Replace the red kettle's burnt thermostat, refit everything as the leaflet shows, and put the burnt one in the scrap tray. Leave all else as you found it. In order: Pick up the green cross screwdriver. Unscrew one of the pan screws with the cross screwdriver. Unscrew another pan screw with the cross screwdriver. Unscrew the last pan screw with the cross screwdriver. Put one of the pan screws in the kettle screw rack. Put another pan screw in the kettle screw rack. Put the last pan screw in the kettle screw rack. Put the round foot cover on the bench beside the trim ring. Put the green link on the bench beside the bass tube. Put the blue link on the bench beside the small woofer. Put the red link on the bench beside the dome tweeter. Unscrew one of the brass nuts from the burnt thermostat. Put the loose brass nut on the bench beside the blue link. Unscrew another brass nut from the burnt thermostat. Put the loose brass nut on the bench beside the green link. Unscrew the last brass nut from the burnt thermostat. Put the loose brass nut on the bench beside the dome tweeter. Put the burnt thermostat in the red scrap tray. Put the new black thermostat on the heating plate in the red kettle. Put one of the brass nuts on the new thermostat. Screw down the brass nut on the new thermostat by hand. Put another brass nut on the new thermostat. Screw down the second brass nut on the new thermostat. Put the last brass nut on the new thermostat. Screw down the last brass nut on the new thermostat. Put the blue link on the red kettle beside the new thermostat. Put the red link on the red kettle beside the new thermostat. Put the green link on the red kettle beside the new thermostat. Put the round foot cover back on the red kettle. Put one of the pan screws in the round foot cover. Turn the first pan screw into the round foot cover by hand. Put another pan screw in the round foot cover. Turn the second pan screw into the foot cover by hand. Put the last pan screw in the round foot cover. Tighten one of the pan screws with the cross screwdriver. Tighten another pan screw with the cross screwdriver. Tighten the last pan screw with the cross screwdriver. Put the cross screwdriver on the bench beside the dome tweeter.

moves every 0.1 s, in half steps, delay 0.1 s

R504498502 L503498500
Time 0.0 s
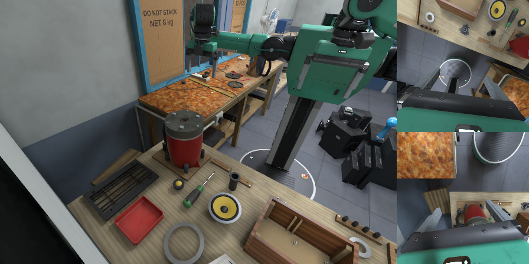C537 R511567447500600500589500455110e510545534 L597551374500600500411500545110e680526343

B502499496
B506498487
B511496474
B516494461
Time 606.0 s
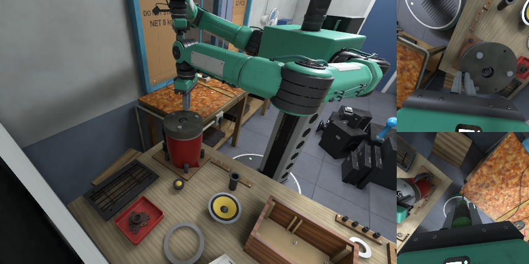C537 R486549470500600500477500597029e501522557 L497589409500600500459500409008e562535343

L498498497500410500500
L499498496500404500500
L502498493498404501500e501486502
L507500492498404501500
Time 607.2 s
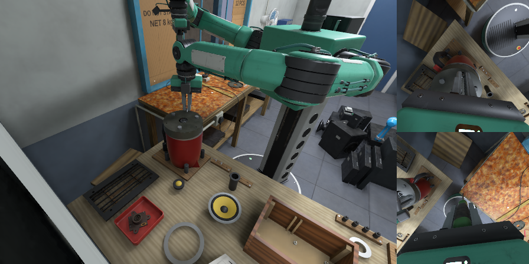C537 R486549470500600500477500597029e501522557 L497589408500600500600500508008e564529343

L503498500500498500500
hold
hold
L503498498
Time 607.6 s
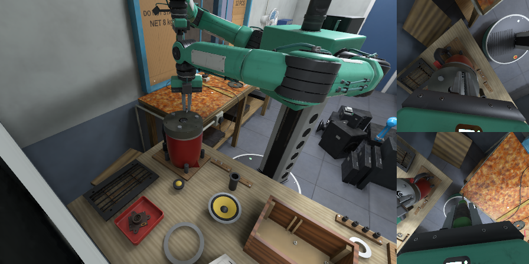C537 R486549470500600500477500597029e501522557 L497589408500600500599500511008e563529343

hold
L503500498
L503504500
L503508500
L503498500
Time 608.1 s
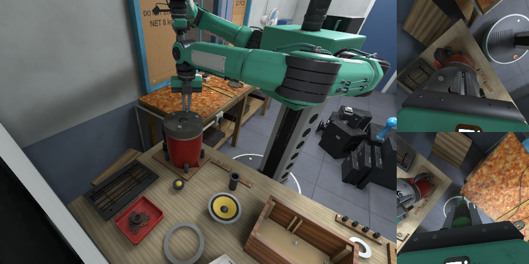C537 R486549470500600500477500597029e501522557 L497589408500600500599500511008e563529343

hold
hold
hold
hold
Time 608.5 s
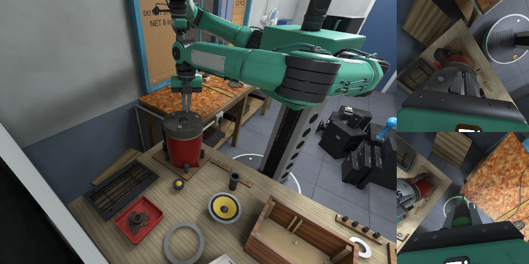C537 R486549470500600500477500597029e501522557 L497589408500600500599500511008e563529343

L503498498
L503494498
L503480500
L504470502
L504478502
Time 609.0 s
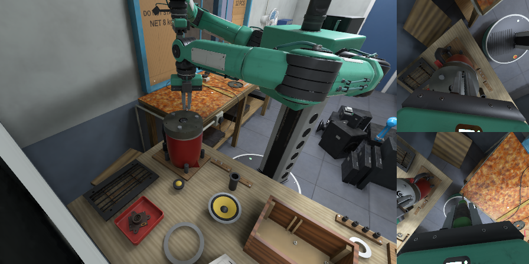C537 R486549470500600500477500597029e501522557 L497586408500600500599500511008e564527343

hold
L502504499
L503510498
L504506499
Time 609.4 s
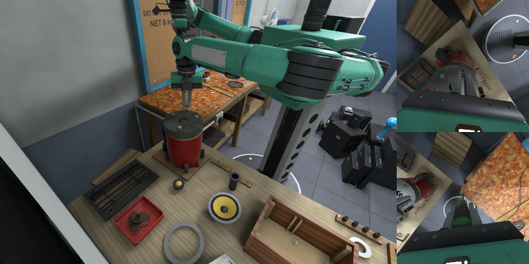C537 R486549470500600500477500597029e501522557 L497586408500600500599500511008e564527343

hold
hold
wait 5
L503500500
L503502500
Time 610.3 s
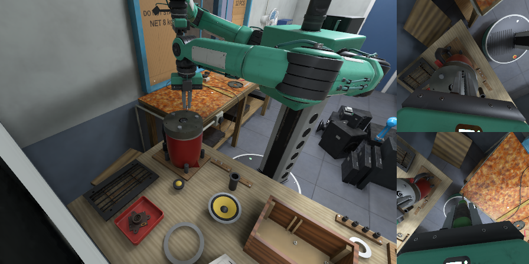C537 R486549470500600500477500597029e501522557 L497586408500600500599500511008e564527343

L503504500
L504506502
L504508502
L504508499
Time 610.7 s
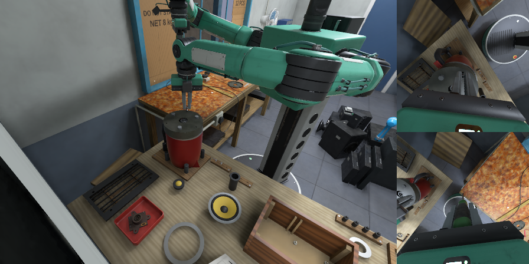C537 R486549470500600500477500597029e501522557 L497588409500600500599500511008e563528343

L503508498
L502506499
L502504499
L502506499
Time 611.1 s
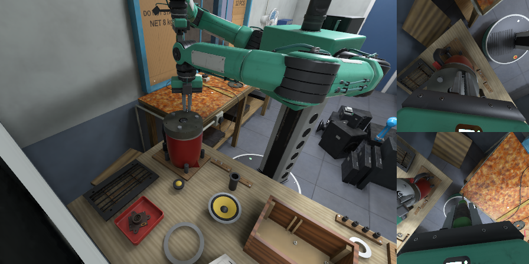C537 R486549470500600500477500597029e501522557 L497590409500600500599500511008e563529343

L503498500
hold
hold
hold
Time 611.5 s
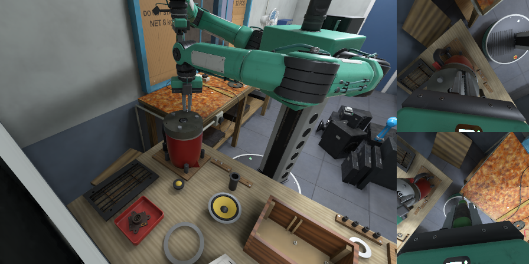C537 R486550470500600500477500597029e501522557 L497590409500600500599500511008e563529343

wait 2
L503500498500540500500
L503502498500580500500
L504502499500594500500
L504502499500596500500
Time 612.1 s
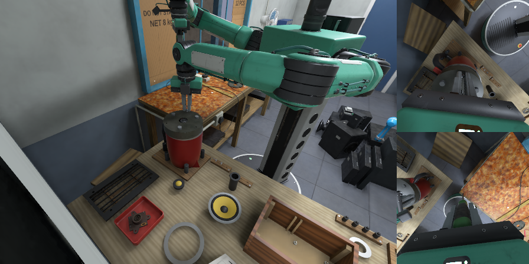C537 R486549470500600500477500597029e501522557 L497590409500600500596500473008e563531343

L503502500500598500500
L502500499501596502500
L502502499501598502500
L500502497500590500500
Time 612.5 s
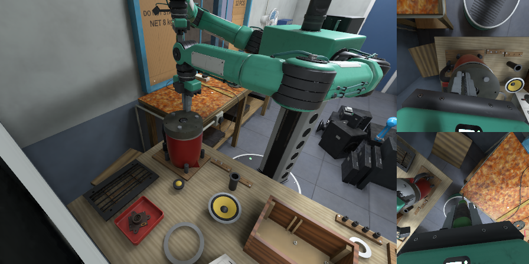C537 R486549470500600500477500597029e501522557 L497590409500600500553500415008e563533342

L502502496500556500500
L503502498500512500500
L503502498500462500500
L506502498500422500500
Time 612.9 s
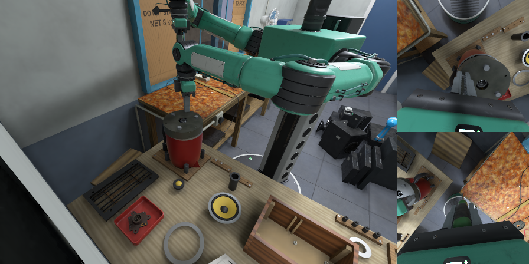C537 R486549470500600500477500597029e501522557 L497590408500600500527500404008e563534342

L504502499500406500500
L504500502500402500500
L502500503500402500500
L502502503500402500500e498486507
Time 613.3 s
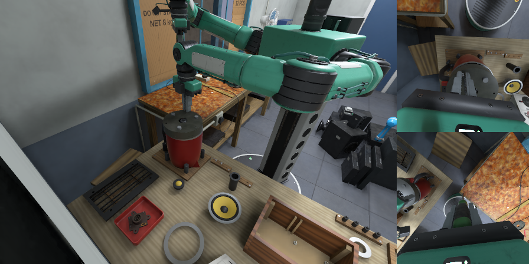C537 R486549470500600500477500597029e501522557 L497590409500600500582500443008e563532343

L502502499500402500500
L500502497500410500500
L500502497500442500500
hold
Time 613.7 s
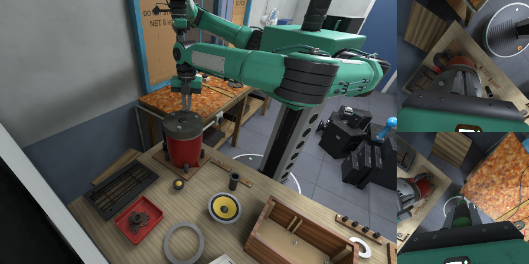C537 R486549470500600500477500597029e501522557 L497590409500600500600500507008e563529343

L503502498500496500500
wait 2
L502504499
L502506499
L502498499
hold
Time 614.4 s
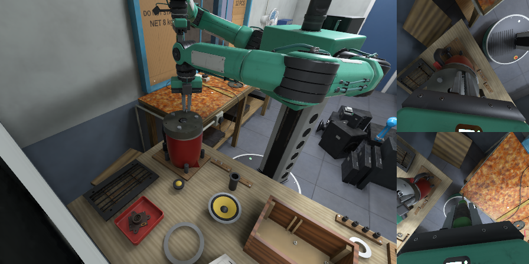C537 R486549470500600500477500597029e501522557 L497590409500600500599500511008e563529344

hold
hold
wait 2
L506498501500540500500
L506498501500582500500
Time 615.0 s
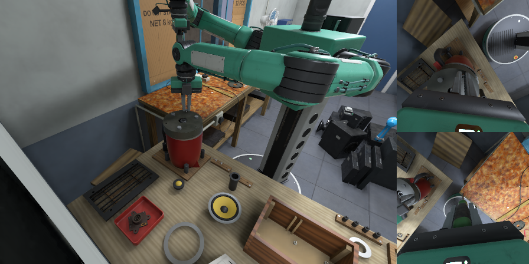C537 R486549470500600500477500597029e501522557 L497590409500600500600500499008e563529343

L503500500500596500500
L503500500500596500500
L502498499500594500500
L502498496500594500500
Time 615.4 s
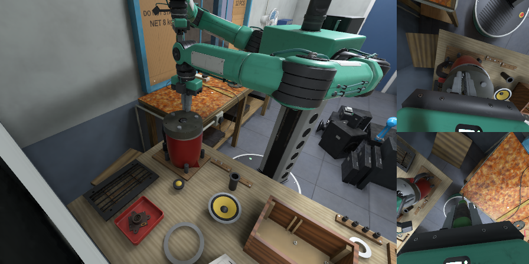C537 R486549470500600500477500597029e501522557 L497590409500600500574500432008e563532343

L503498495500596500500
L505498496501596502500
L506498498501594502500
L507500499500596500500
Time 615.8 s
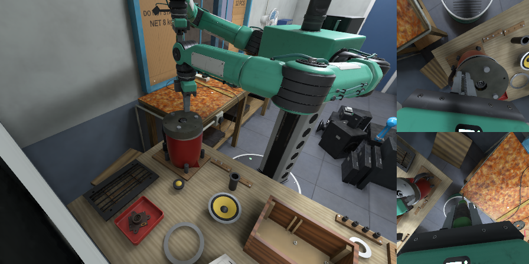C537 R486549470500600500477500597029e501522557 L497590408500600500511500401008e563534342

L506500501500598500500
L502500503500582500500
L500500503500514500500
L500500503500442500500
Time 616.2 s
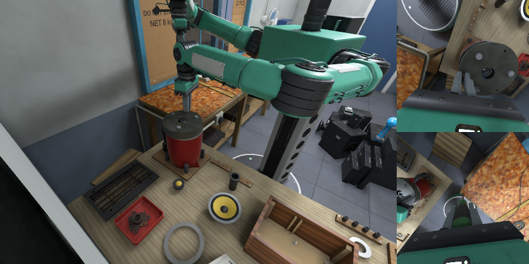C537 R486549470500600500477500597029e501522557 L497590409500600500464500407008e563535342

L500500500500410500500
L502500496500404500500
L502500493500402500500e501486502
L505500493500402500500
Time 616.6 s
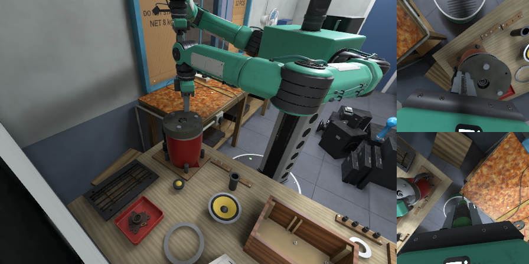C537 R486550470500600500477500597029e501522557 L497590408500600500533500405008e563533343

L505500496500404500500
L506500498498404501500
L506500501498402501500
L504502502500404500500
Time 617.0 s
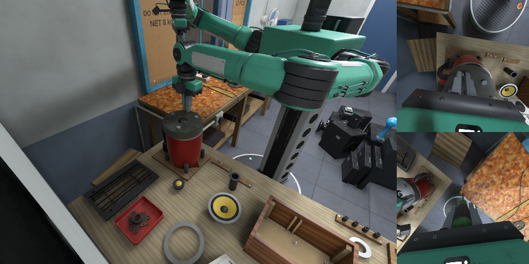C537 R486549470500600500477500597029e501522557 L497590408500600500588500452008e563531343

L501502502500406500500
L500502500500412500500
L500502500500444500500
L502502499
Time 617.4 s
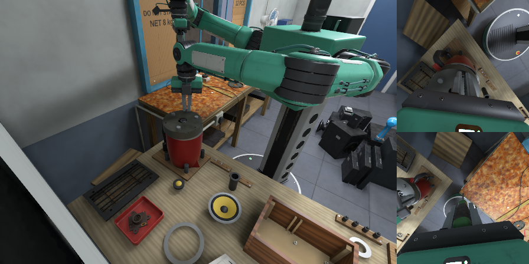C537 R486549470500600500477500597029e501522557 L497590409500600499599500510008e563529343

hold
L502502499501500502500
hold
hold
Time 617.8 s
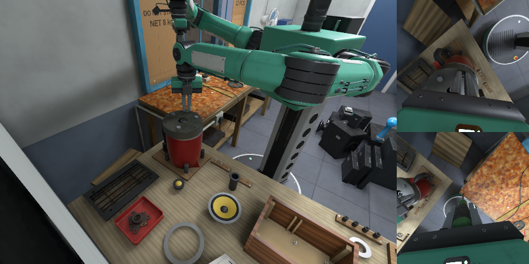C537 R486549470500600500477500597029e501522557 L497590409499600500599501512008e563529343

hold
L503504500
L503506500
L502498499500500500500
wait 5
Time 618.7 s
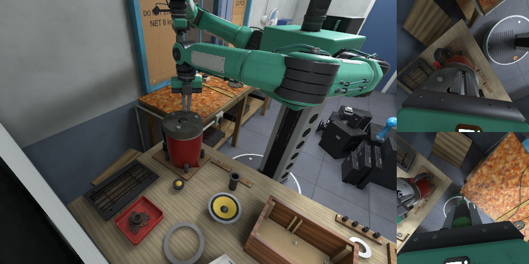C537 R486549470500600500477500597029e501522557 L497590408500600500599500512008e563529343

L503482500500502500500
L503468500
L503470500
L503484500
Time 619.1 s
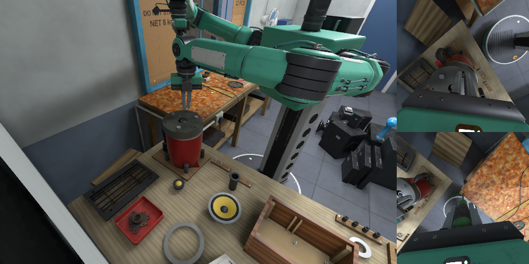C537 R486549470500600500477500597029e501522557 L497585409500600500599500512008e564527344

L503498500
L503508500
L503508500
hold
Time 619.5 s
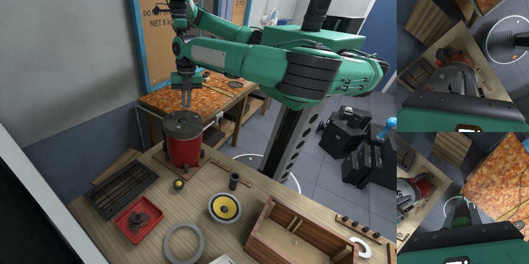C537 R486549470500600500477500597029e501522557 L497586409500600500599500511008e563527344

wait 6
L503500498
L505502496
L505504493
L505504493
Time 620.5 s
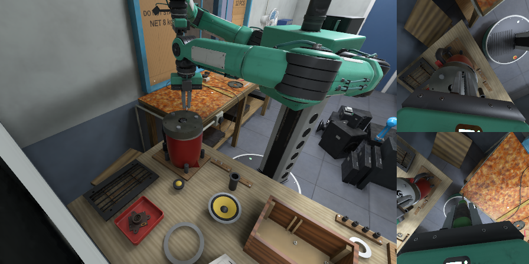C537 R486549470500600500477500597029e501522557 L497587408500600500599500511008e564528343

L506506495
L505506496
L503506498
L504508499
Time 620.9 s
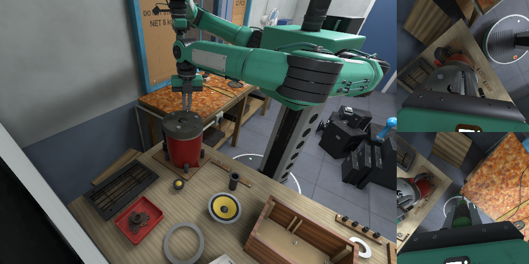C537 R486549470500600500477500597029e501522557 L497589408500600500599500511008e564529342

L504508499
L503498500
hold
hold
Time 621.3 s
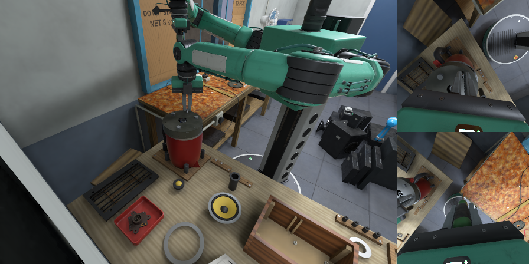C537 R486549470500600500477500597029e501522557 L497589408500600500599500511008e564529343

L503498498
hold
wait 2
L502500499500542500500
L502500499500582500500
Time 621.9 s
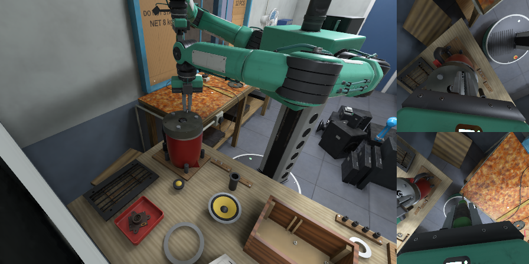C537 R486549470500600500477500597029e501522557 L497589407500600500600500507008e564529342

L500500500500596500500
L500500503500596500500
L500500503500596500500
L498498501500596500500
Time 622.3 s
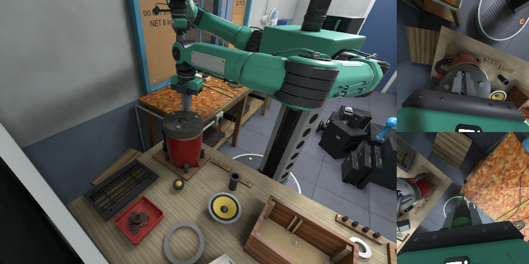C537 R486549470500600500477500597029e501522557 L497589408500600500580500440008e563532343

L498498501501596502500
L500498500501590502500
L502500499500556500500
L503500498500512500500
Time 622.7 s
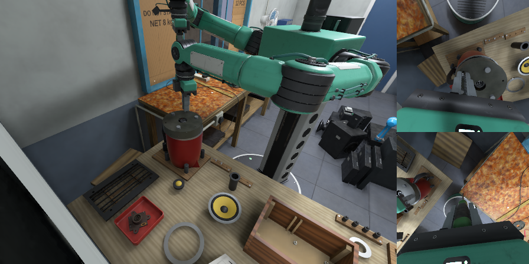C537 R486550470500600500477500597029e501522557 L496589408500600500524500403008e563534343

L505500496500462500500
L506500495500422500500
L507500497500406500500
L509500498500404500500
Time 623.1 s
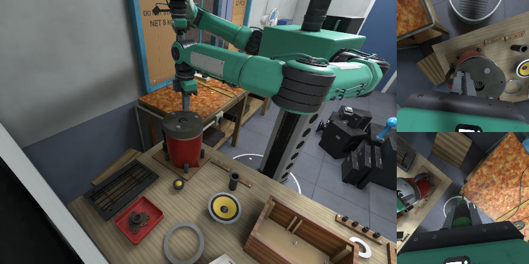C537 R486549470500600500477500597029e501522557 L496589408500600500557500418008e563533342

L508500501500404500500
L506500501500404500500
L504500499500404500500e499484506
L505500496500410500500
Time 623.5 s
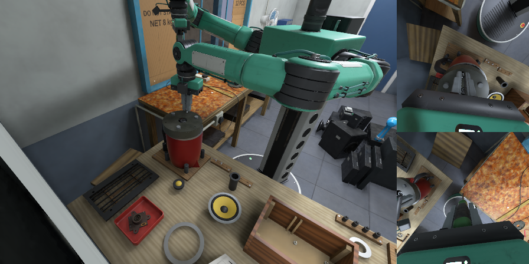C537 R486549470500600500477500597029e501522557 L497589408500600500597500477008e564530342

L503500498500444500500
hold
hold
hold
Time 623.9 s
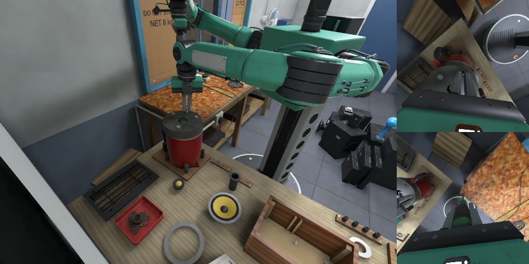C537 R486549470500600500477500597029e501522557 L497589407500600500599500512008e564529342

L504502499
L504506499
L503498500500500500500
hold
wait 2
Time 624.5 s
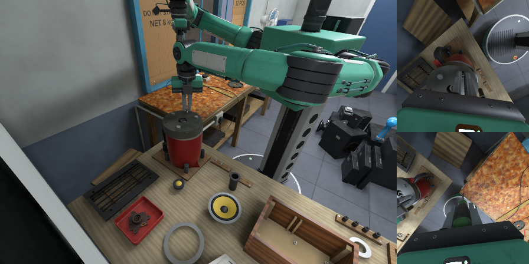C537 R486550470500600500477500597029e501522557 L497589408500600500599500512008e564529343

hold
hold
L504498499500542500500
L503498500500582500500
L500498500500596500500
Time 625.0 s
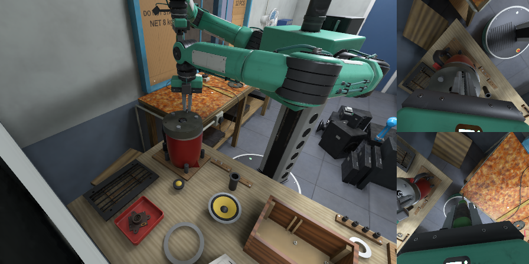C537 R486549470500600500477500597029e501522557 L497589408500600500598500481008e564530342

L498498501500596500500
L498498501501596502500
L499498498501596502500
L502498496500594500500
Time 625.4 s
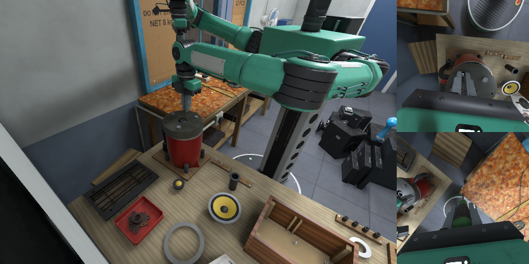C537 R486549470500600500477500597029e501522557 L496589408500600500560500420008e563533342

L503498498500596500500
L504498502500596500500
L505498503500596500500
L505500506500596500500
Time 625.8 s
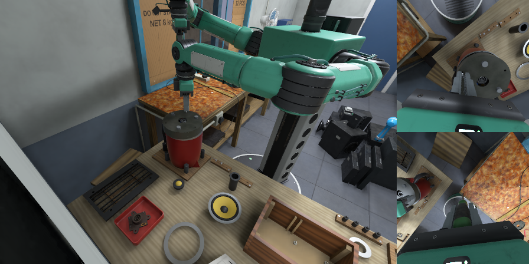C537 R486549470500600500477500597029e501522557 L497589408500600500492500400008e563535343

L502500506501584502500
L500500503501516502500
L499500498500442500500
L499498496500408500500
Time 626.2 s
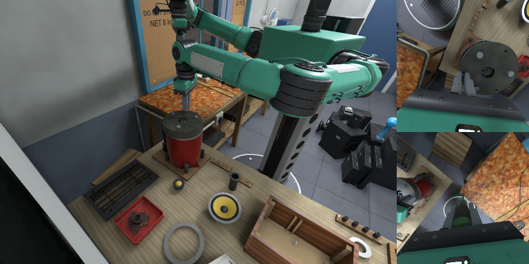C537 R486549470500600500477500597029e501522557 L496589409500600500478500402008e562535343

L501498494500402500500
L504498492500404500500e501484502
L505498491500404500500e505488496
L508498494500406500500e503492498
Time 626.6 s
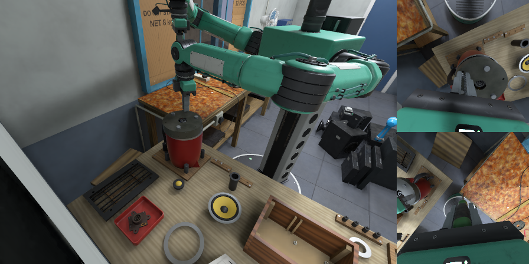C537 R486549470500600500477500597029e501522557 L496589407500600500549500413008e563533342

L509498498500404500500
L508498501500404500500
L510498503500404500500
L506498501500404500500
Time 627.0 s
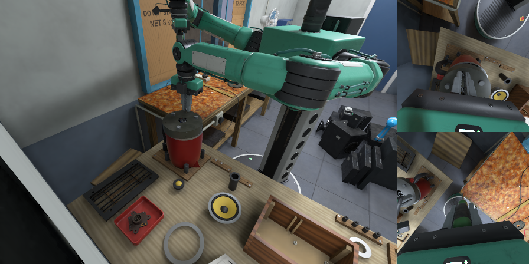C537 R486549470500600500477500597029e501522557 L497589407500600500595500468008e564530342

L500498497500410500500
L500498497500444500500
L502498499500480500500
hold
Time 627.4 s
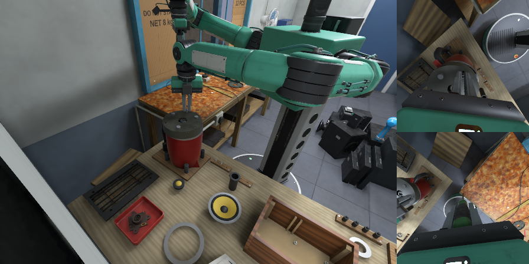C537 R486549470500600500477500597029e501522557 L497589407500600500599500511008e564529342

hold
hold
L503502500
L503506500
L503498500
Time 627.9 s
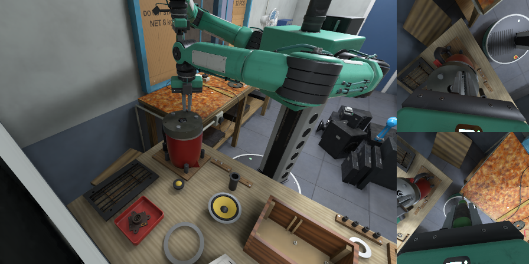C537 R486549470500600500477500597029e501522557 L497589407500600500599500511008e564529342

hold
hold
hold
hold
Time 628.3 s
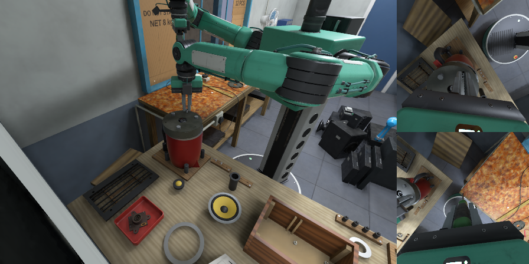C537 R486549470500600500477500597029e501522557 L497589408500600500599500511008e564529343

hold
L504484499
L504472499
L504476499
L504488499
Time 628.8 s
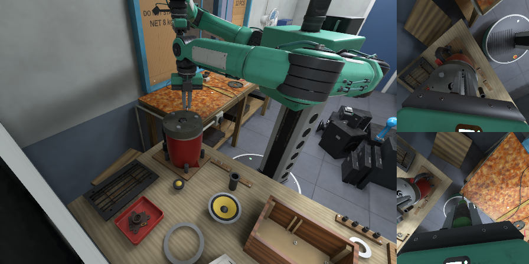C537 R486549470500600500477500597029e501522557 L497585408500600500599500511008e564527343

L503500500
L503508500
hold
hold
